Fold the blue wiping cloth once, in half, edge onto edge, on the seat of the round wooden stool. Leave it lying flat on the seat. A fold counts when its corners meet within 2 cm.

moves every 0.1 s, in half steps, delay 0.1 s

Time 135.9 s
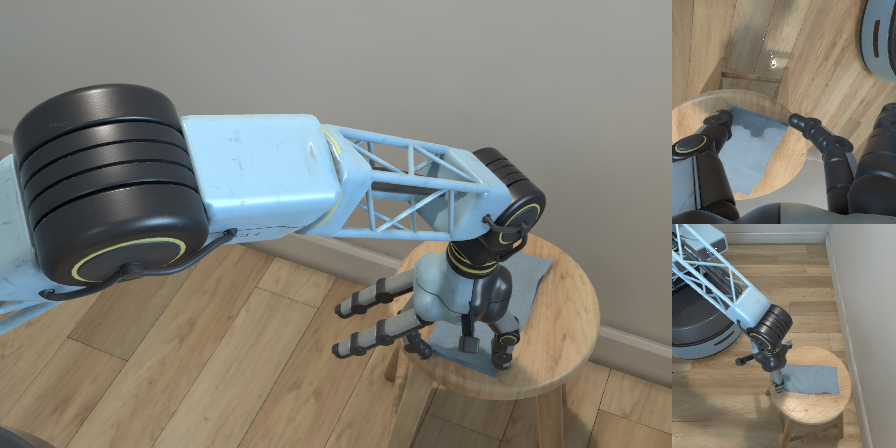C548 R533747423485599501401485507075t500418676i530624658m500516679r470624657e465617365

R496464511
R494466511
R492470512
R493476510
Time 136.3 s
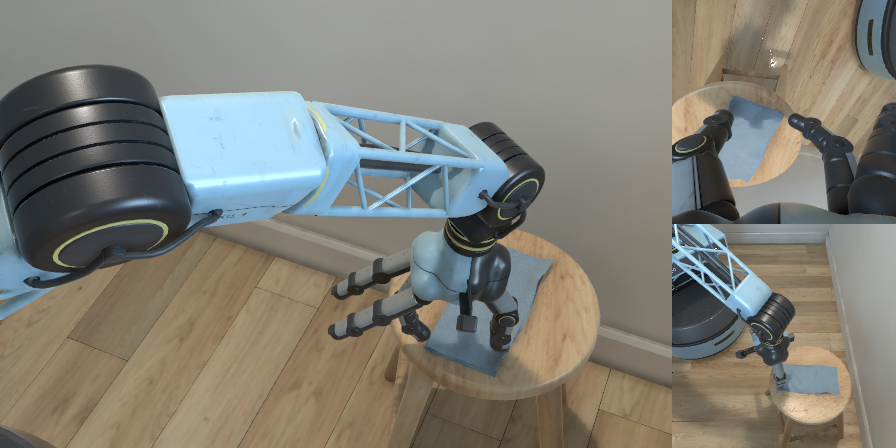C548 R532740426485599501401485507075t500418676i530624658m500516679r470624657e463613366

R496486506
hold
hold
hold
hold
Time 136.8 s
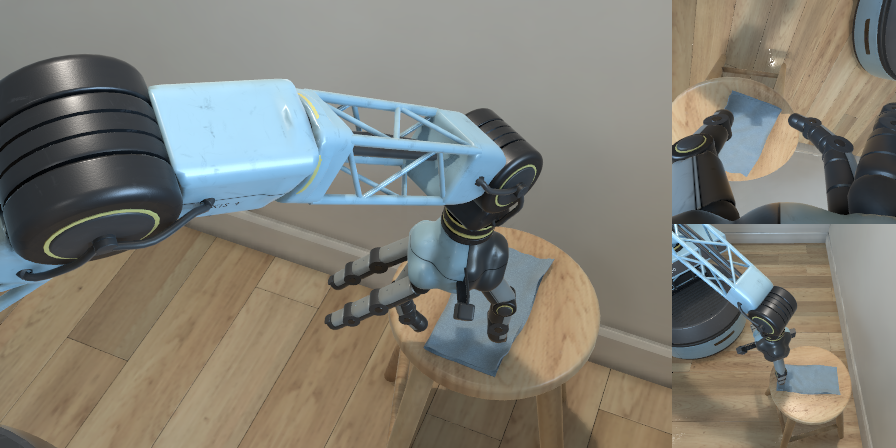C548 R531737427485599501401485507075t500418676i530624658m500516679r470624657e461611366

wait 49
R497512503
R493524505
R490534507
R492534506
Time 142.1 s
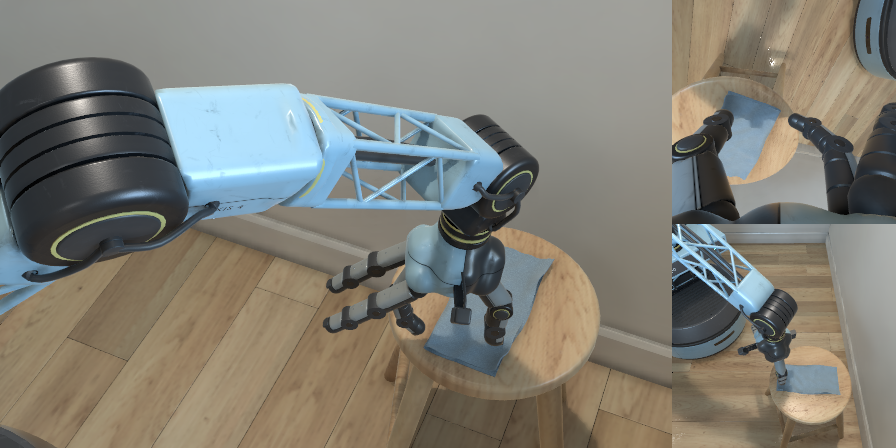C548 R531741427485599501401485507075t500418676i530624658m500516679r470624657e462612367

R495534504
R496532502
R497526499
R501520497
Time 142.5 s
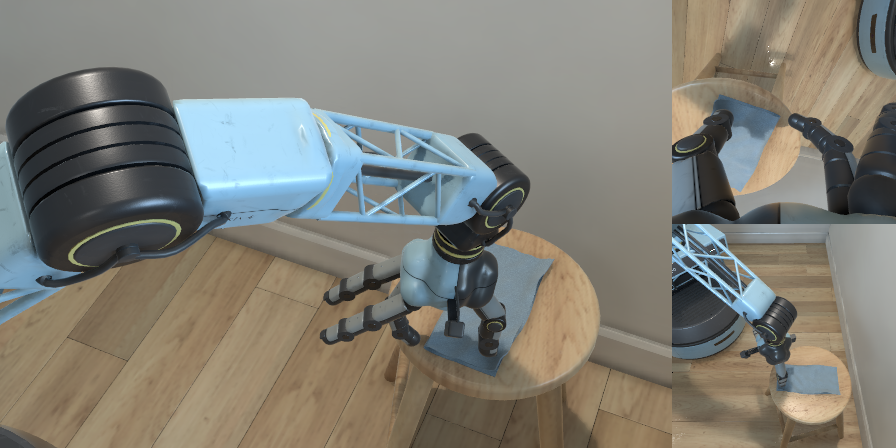C548 R529748428485599501401485507075t500418676i530624658m500516679r470624657e464615368

R507512495
R509506491
R512502488
R514502487
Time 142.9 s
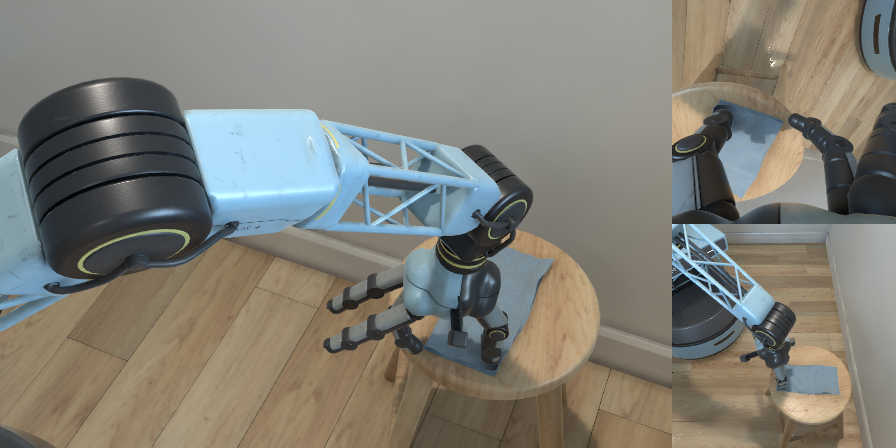C548 R531750427485599501401485507075t500418676i530624658m500516679r470624657e466617367

R513502490
R512502492
R510502493
R507504495
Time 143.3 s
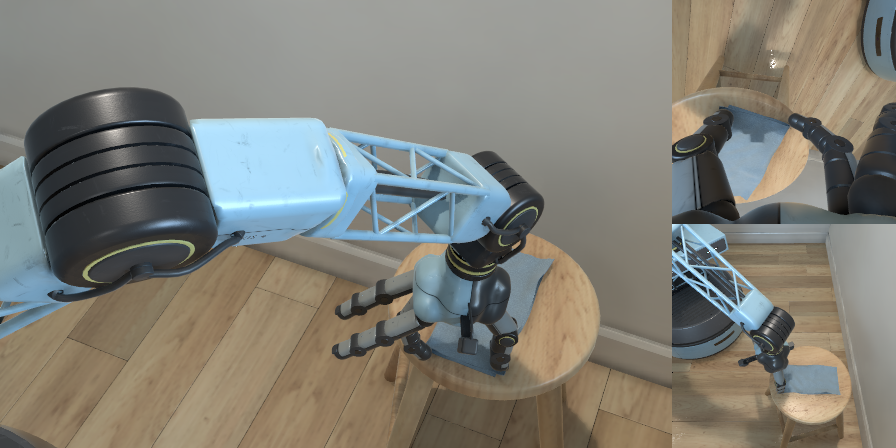C548 R534751425485599501401485507075t500418676i530624658m500516679r470624657e467618366

R502504499
R500504500
R500502500
hold
hold
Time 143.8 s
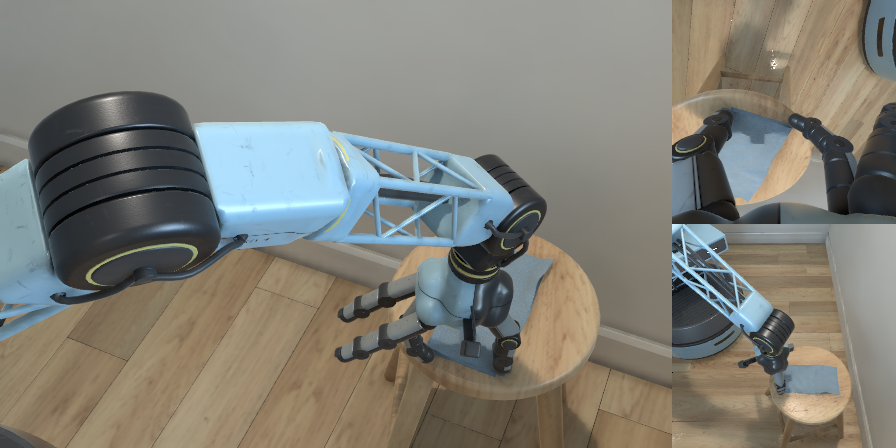C548 R534751424485599501401485507075t500418676i530624658m500516679r470624657e467619366

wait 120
R500496500
R502490499
R502484499
R502480499
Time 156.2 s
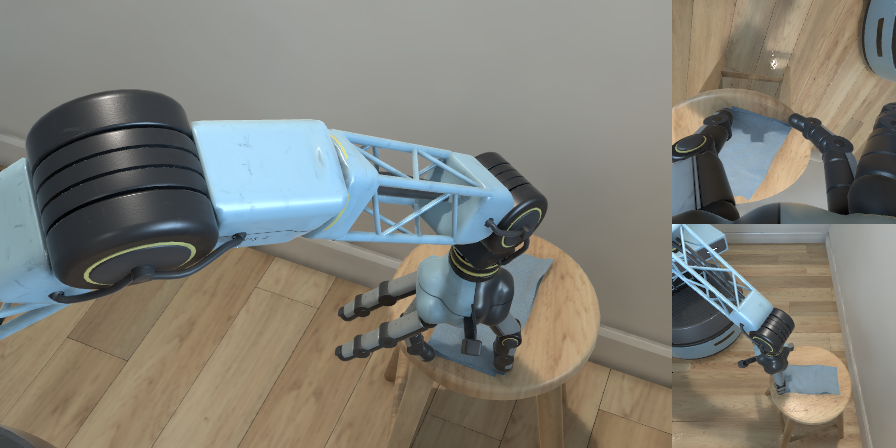C548 R534750424485599501401485507075t500418676i530624658m500516679r470624657e467619366

R502476499
R500472500
R495466504
R492464508
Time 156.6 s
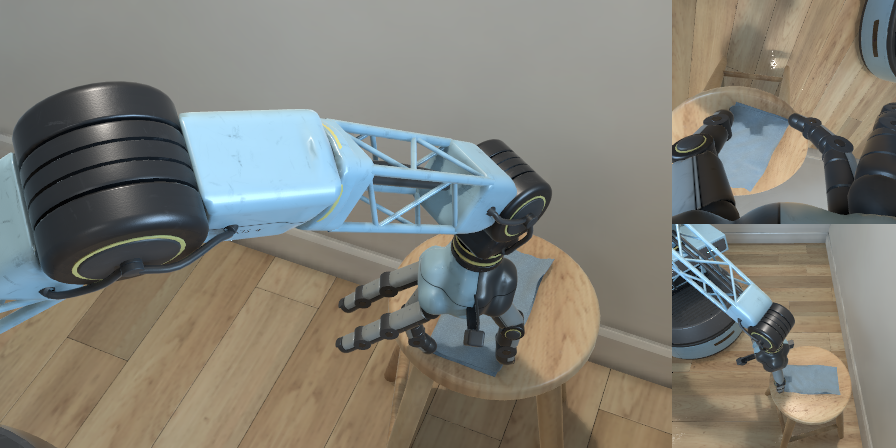C548 R534745424485599501401485507075t500418676i530624658m500516679r470624657e465616366

R491468509
R491474509
R490480507
R492488506
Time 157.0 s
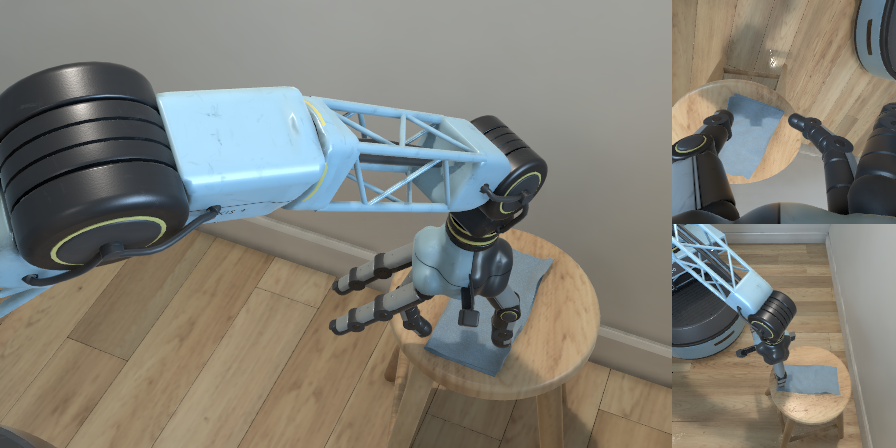C548 R533738426485599501401485507075t500418676i530624658m500516679r470624657e462613366

R495496504
hold
hold
hold
R497492499t500535499m500529499
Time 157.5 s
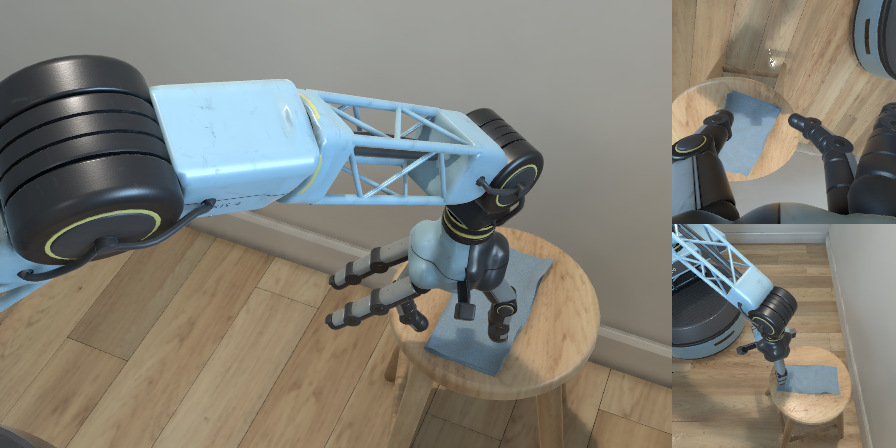C548 R532737427485599501401485507075t500418676i530624658m500516679r470624657e461612366

R495482498t500532499m500532499
R488470499t500523499m500532499e479478507
R483462497t500503498m500521499e471470509
R476452495t500494500m500515500
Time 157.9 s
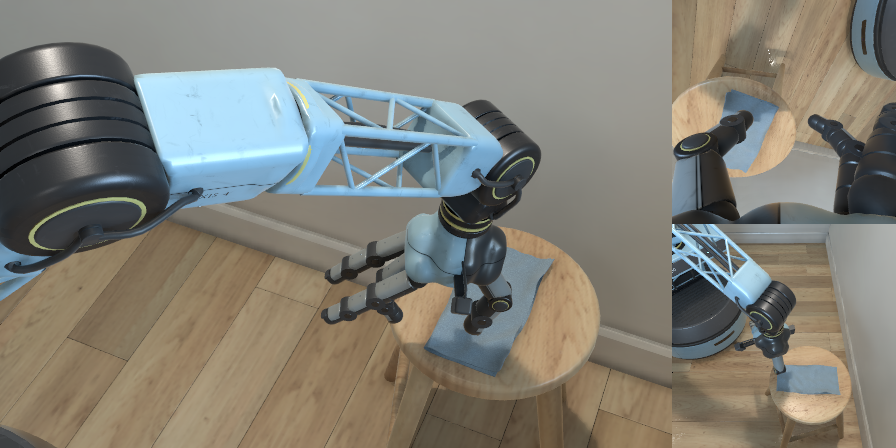C548 R530733426485599501401485507078t500446676i530624658m500547678r470624657e459609366

R473448492t500490500m500513500e461460502
R469448494t500488500m500512500e459458505
R468448497t500488500m500512500e458460503
R466448493t500487500m500512500e454460505
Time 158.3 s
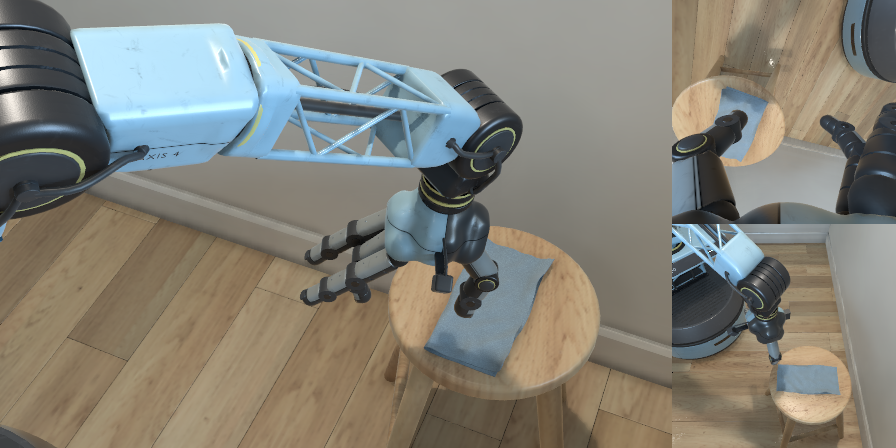C548 R524722425485599501401485507104t500436676i530624658m500563678r470624657e451601367

R464446492t500488500m500512500e452460506
R461446491t500488500m500511500e449460507
R461448491t500489500m500511499e450462505
R463452495t500487499m500511499e453468503
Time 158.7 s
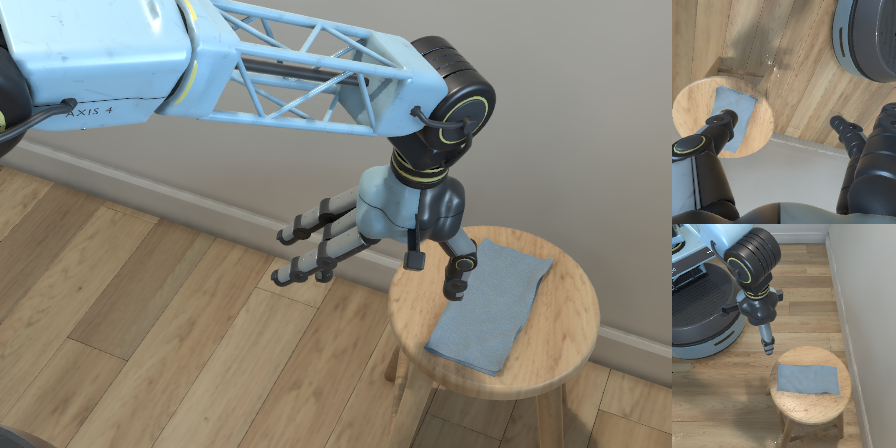C548 R516711423485599501401485507132t500422676i530624658m500577679r470624657e440592368

R469460494t500487500m500512500e457472506
R475470493m500508500e468480506
R482478495t500495500e477486503
R492488497
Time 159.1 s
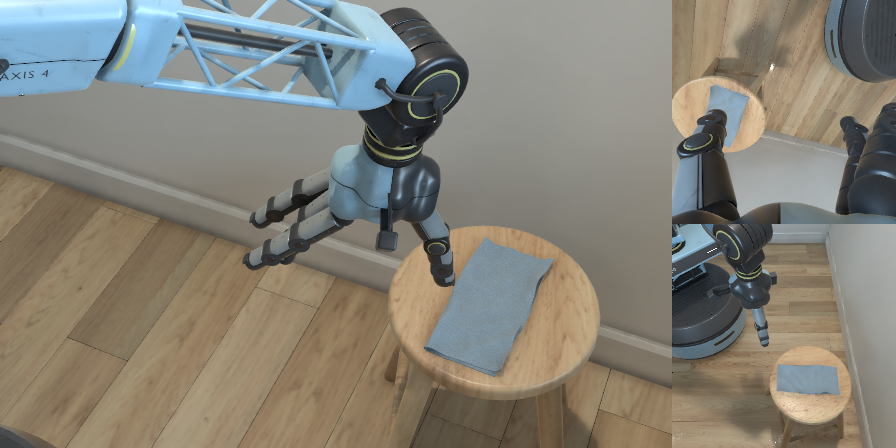C548 R510703422485599501401485507152t500408676i530624658m500591678r470624657e430585369

hold
hold
hold
hold
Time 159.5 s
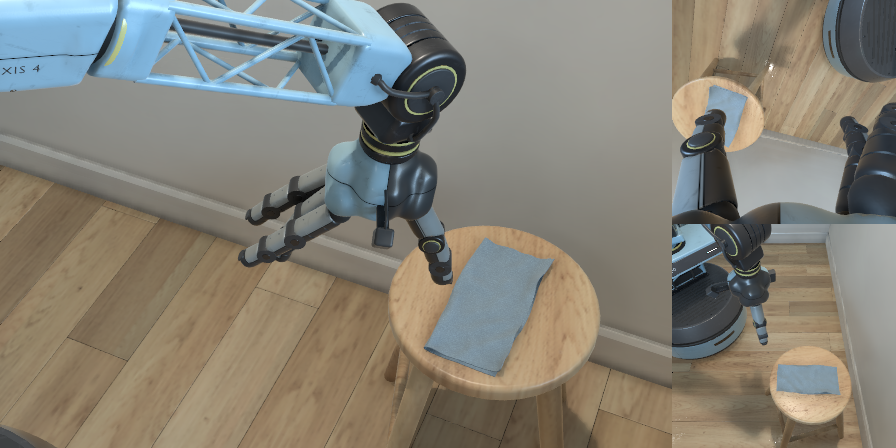C548 R509702422485599501401485507152t500407676i530624658m500591678r470624657e429584369

hold
hold
hold
hold
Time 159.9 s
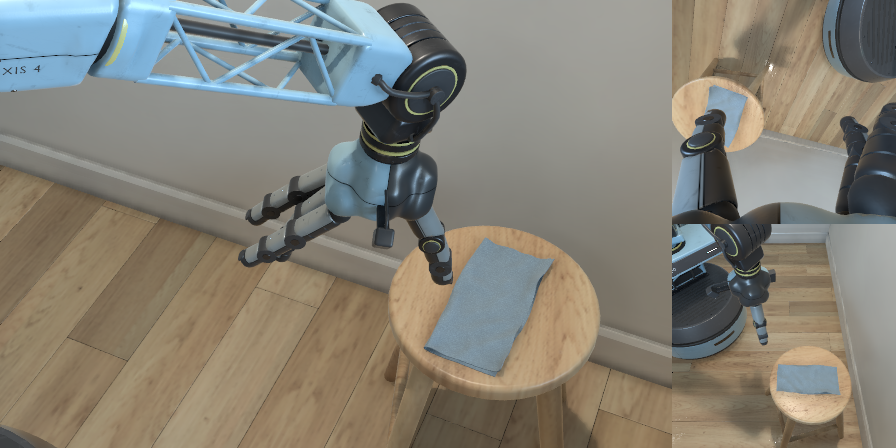C548 R509702422485599501401485507152t500407676i530624658m500591678r470624657e429584369

hold
hold
hold
hold
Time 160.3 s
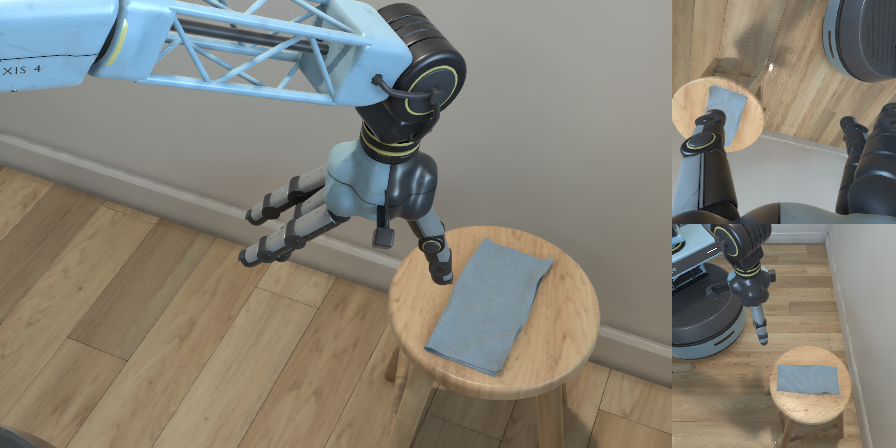C548 R509702422485599501401485507152t500407676i530624658m500591678r470624657e429584369

done
